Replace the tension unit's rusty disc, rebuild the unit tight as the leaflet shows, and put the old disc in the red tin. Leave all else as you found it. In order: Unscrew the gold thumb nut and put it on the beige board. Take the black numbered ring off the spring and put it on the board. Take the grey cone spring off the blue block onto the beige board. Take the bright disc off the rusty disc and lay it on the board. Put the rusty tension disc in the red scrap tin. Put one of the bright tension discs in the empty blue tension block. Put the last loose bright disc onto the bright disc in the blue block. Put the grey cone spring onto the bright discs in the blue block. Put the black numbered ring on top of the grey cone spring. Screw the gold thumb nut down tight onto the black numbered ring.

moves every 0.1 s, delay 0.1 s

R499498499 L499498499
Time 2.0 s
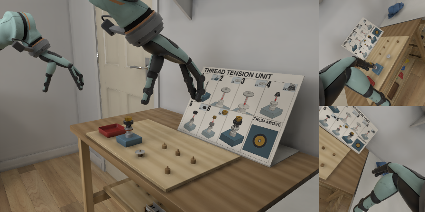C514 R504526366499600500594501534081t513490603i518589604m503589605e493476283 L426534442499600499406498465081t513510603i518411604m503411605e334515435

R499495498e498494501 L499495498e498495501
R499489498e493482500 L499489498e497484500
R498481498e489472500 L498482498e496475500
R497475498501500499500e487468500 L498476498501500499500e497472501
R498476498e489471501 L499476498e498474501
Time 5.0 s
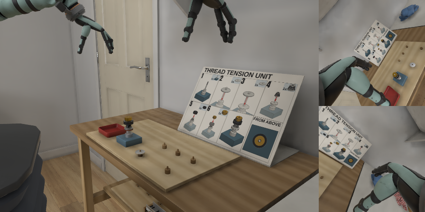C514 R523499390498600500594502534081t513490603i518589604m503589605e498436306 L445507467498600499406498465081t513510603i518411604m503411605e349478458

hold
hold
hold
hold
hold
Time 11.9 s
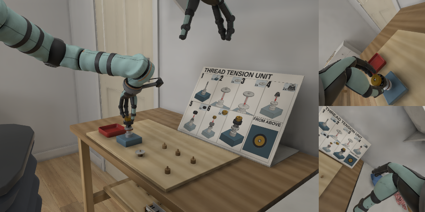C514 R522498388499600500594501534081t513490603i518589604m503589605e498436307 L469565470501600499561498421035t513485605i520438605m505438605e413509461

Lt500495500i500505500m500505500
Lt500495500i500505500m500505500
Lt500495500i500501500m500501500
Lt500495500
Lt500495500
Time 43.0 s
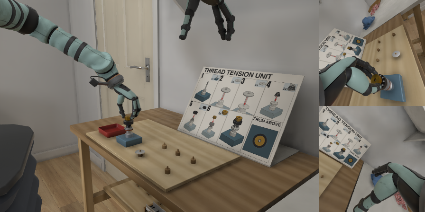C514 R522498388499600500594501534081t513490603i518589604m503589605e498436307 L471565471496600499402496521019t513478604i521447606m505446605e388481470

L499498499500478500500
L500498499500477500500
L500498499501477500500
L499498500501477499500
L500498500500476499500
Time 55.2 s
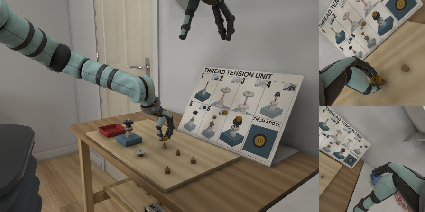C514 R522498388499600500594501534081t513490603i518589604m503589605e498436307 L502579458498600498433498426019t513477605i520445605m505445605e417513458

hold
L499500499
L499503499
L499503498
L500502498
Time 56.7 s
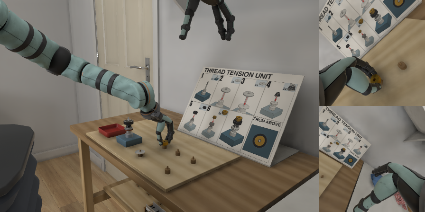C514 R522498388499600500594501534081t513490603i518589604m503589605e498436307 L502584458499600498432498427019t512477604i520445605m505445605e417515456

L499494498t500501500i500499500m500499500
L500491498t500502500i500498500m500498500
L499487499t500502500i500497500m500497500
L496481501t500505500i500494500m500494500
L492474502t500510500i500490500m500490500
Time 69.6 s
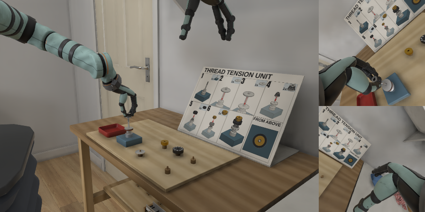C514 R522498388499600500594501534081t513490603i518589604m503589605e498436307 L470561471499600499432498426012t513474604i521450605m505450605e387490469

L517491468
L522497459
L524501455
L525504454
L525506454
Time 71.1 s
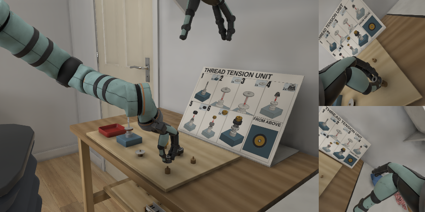C514 R522498388499600500594501534081t513490603i518589604m503589605e498436307 L503579415499600499433498426011t513474604i521450605m505450605e430522443

L499499500
hold
hold
L500501500
L500503501
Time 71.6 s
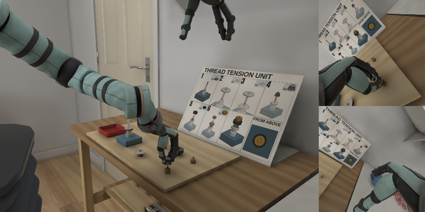C514 R522498388499600500594501534081t513490603i518589604m503589605e498436307 L503579415499600498432498426011t513474604i521450605m505450605e430523443

L499501500500499500500
hold
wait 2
L499499500
L499501500
L499502500
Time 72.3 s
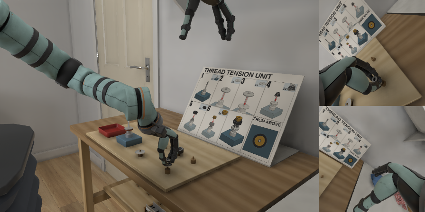C514 R522498388499600500594501534081t513490603i518589604m503589605e498436307 L503580415499600498433498426011t513474604i521450605m505450605e429523443

L499503499
L500504499
L500503500
L499502500
hold
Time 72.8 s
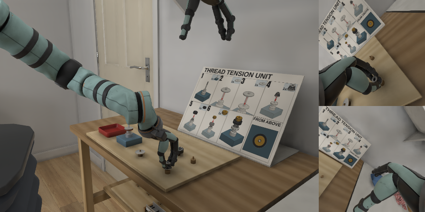C514 R522498388499600500594501534081t513490603i518589604m503589605e498436307 L503583415499600498433498426011t513474604i521450605m505450605e429524442

hold
L500499499500501500500t501493498i498505498m500504498
L500498499t500497499i499502499m500501499
L499496500500501500500t500501500i500499500m500499500
L499494500t500501500i501498500m500498500
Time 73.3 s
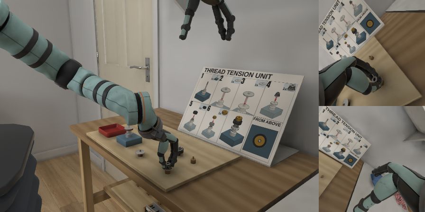C514 R522498388499600500594501534081t513490603i518589604m503589605e498436307 L503583415499600498432498426012t513474604i520450605m505450605e429524442

L500491499t500501500i501498500m500498500
L499487499t500502500i500497500m500497500
L496480504t500506500i500493500m500493500
L492474511t500511500i499488500m500488500e495488514
L486472522i499488500m500488500e487483522
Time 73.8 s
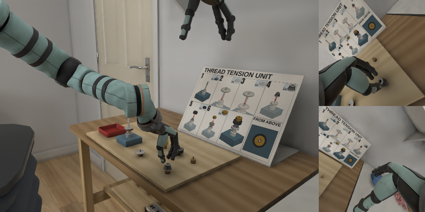C514 R522498388499600500594501534081t513490603i518589604m503589605e498436307 L502577416499600498432498427019t513477604i521446605m505446605e428522445

L480473532e477480528
L475477539i500497500e470477530
L473482543e466475528
L472486544e464474524
L473488543e465473521
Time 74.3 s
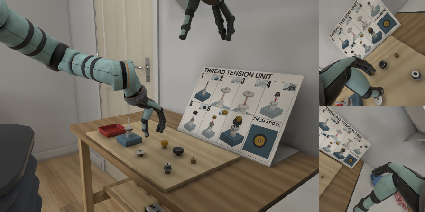C514 R522498388499600500594501534081t513490603i518589604m503589605e498436307 L491565435500600498432498427040t513487604i520435605m505434605e414510460

L474490543501499500500e465471518
L474491544e465471514
L474492545
L475496542
L480500533
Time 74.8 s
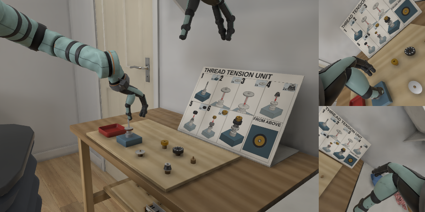C514 R522498388499600500594501534081t513490603i518589604m503589605e498436307 L477560460500600499432499426040t513487604i520435605m505434605e394494469

L486502521
L492501510
hold
L500499499
hold
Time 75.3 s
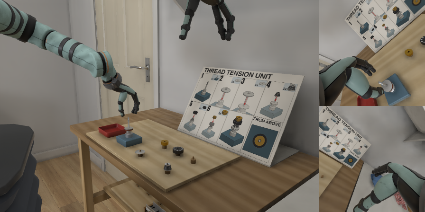C514 R522498388499600500594501534081t513490603i518589604m503589605e498436307 L470561471500600499432499426040t513487604i520435605m505434605e387489469

L499500499
L498507498
L498515498
L499521498
L499524498
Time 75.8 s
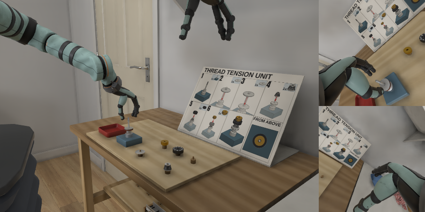C514 R522498388499600500594501534081t513490603i518589604m503589605e498436307 L470565471499600499432499426040t513487604i520435605m505434605e387491469

L498519499
L498511499500500500500
L499504499
L499500499
hold
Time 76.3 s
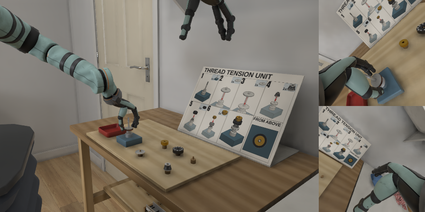C514 R522498388499600500594501534081t513490603i518589604m503589605e498436307 L469575471499600499432498426040t513487604i520435605m505434605e388498468

hold
Lt500497500i500503500m500503500
Lt500495500i500505500m500505500
Li500505500m500505500
Lt500496500i500505500m500505500
Lt500497500i500505500m500505500
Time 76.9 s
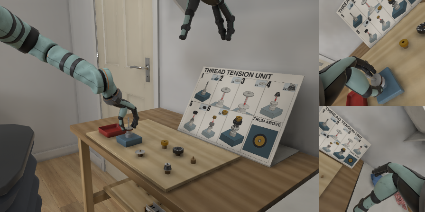C514 R522498388499600500594501534081t513490603i518589604m503589605e498436307 L469575471499600499432498426032t513483604i520439605m505439605e388498468

Lt500497500i500505500m500505500
Lt500501500i500501500m500501500
Lt500497499i499502499m500501499
Lt501492499i499503499m500503499
Lt501489498i499505499m500505498
hold
Li499506499m500506498
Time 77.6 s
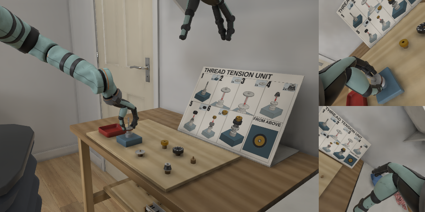C514 R522498388499600500594501534081t513490603i518589604m503589605e498436307 L469575471499600499432498426026t513480604i520442605m505442605e388498468

Lt500490498
L500496499
L500494499
L500490499
L499488498t501493499i500506499m500505499
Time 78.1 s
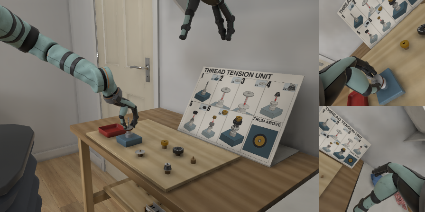C514 R522498388499600500594501534081t513490603i518589604m503589605e498436307 L470573471499600499432498426020t513476603i520444605m506443605e388497468

L499483498
L499479498
L499475498
L501475496
L514481485
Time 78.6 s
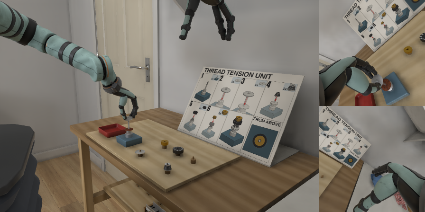C514 R522498388499600500594501534081t513490603i518589604m503589605e498436307 L470563471499600499432499426020t512476604i521445605m506444605e387491469

L529490475t502490497i499507498m499506498e528514498
L538496471
L541500468
L542504466
L542506465
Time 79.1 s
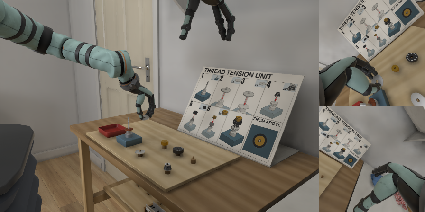C514 R522498388499600500594501534081t513490603i518589604m503589605e498436307 L488561457499600498433498426019t513477604i521446605m505446604e402499467

L540507465
L539508466t501488497i498505499m501504500
L539512468e542515473
L538516470
L535522473t501494498i500505499m500504498
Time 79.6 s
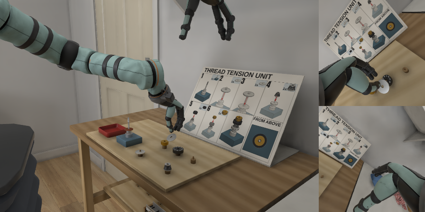C514 R522498388499600500594501534081t513490603i518589604m503589605e498436307 L511567439498600499433498426008t513470602i519450604m506449605e426511454

L530527476t500498500m499503499
L490490506500500500500t499505503i501501501m500503501
Lt499504503i501501502
Lt499502502m500502501
Lt500498501i500504500m500504500
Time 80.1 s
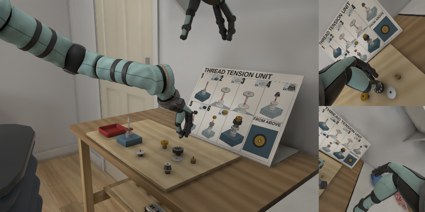C514 R522498388499600500594501534081t513490603i518589604m503589605e498436307 L515569436498600498432498426005t513470604i520452606m506453605e432513449

L500499499t500496500i500506499m500505500
Li500504500
Lt500504501i501493502m499505497
Lt499520503i500477503m499510484
Lt500532501i496464500m499510468
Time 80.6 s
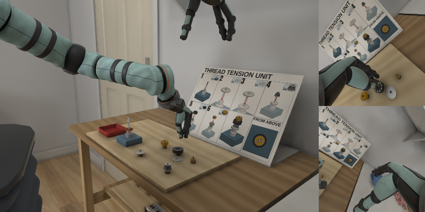C514 R523498388499600500594501534081t513490603i518589604m503589605e498436307 L515569436498600498433497426000t513469605i521453607m505459603e432513449

Lt500534499i493462497m501504466
Lt501526497m501497474
Lt500517497i495483496
hold
Lm500499498
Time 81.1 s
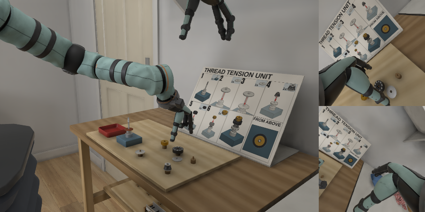C514 R522498388499600500594501534081t513490603i518589604m503589605e498436307 L515569436498600498433497426057t513508604i514414605m505464564e432513449

hold
L498499499500502500500t500496501i500508501
L497503499500509499500t500491500i500514494
L497509498500515499500t500488496i500516489
L496513498500517500500t500487489i500512487e493497506
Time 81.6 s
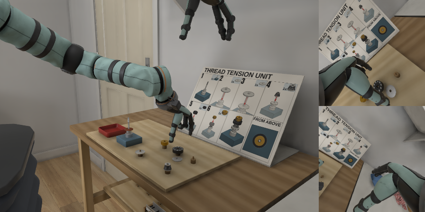C514 R522498388499600500594501534081t513490603i518589604m503589605e498436307 L514571436499600499426498433049t513504604i513423602m505463562e430513450

L495516497500517500500t500488487i500505493e493498506
L495518497500517499500t500490490i500503497e493501504
L495519497500517499500t500496495i500502499
L495517498500517500500i500499500
L495514499500517500500t500499499i500501499
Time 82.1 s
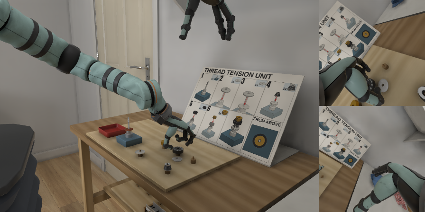C514 R522498388499600500594501534081t513490603i518589604m503589605e498436307 L512582435498600499408498461029t513489591i513432592m505463562e426513453

L497510499500517499500
L499507498499515500500t500499500
L499503499499508500500i500501500
L499499499
hold
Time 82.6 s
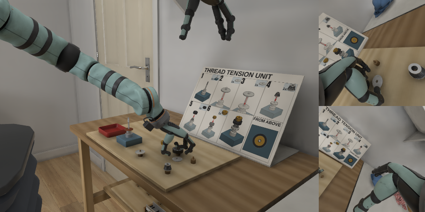C514 R522498388499600500594501534081t513490603i518589604m503589605e498436307 L512587435499600499401499484028t513488591i513433591m505463562e425512454

hold
L499502500
L499507501
L500507500
L500505499
L499502498
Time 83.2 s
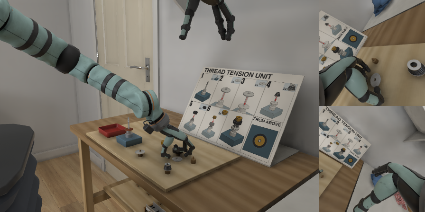C514 R522498388499600500594501534081t513490603i518589604m503589605e498436307 L512589435499600499401498483027t513488591i513433591m505463562e425513453

hold
hold
L500498499
L500499499
hold
L499499499
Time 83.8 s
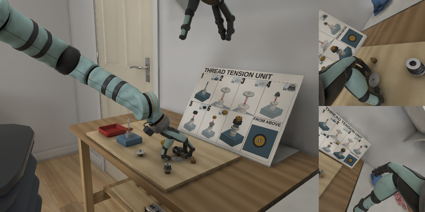C514 R522498388499600500594501534081t513490603i518589604m503589605e498436307 L512590435499600499401498484027t513488591i513433591m505463562e425514452

L499499499
L499500499
hold
L499500499
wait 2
Lt501495500i501505500
